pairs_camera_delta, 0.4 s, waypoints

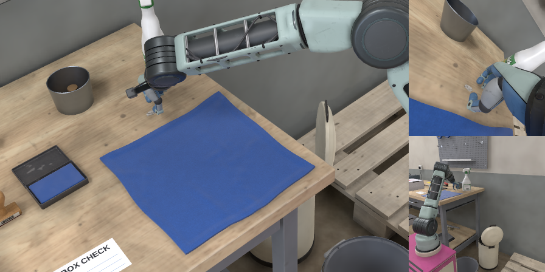R -114 -66 1448, 10 73 68, -44 -58 69, 14, tips 14 21 91, 14 58 91, 5 37 62, -8 34 55, -18 33 50. Camera 1852, -10 -72 -68

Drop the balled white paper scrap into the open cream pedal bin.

position x=-3 y=+18 z=+20 rotation rx=+0.1 ry=+0.0 rz=+0.0 grip=+1 thumb thumb_x=+0 thumb_y=+0 thumb_z=+0 index index_x=+0 index_y=+0 index_z=+0 middle middle_x=+0 middle_y=+0 middle_z=+0 ring ring_x=+0 ring_y=+0 ring_z=+0 little little_x=+0 little_y=+0 little_z=+0
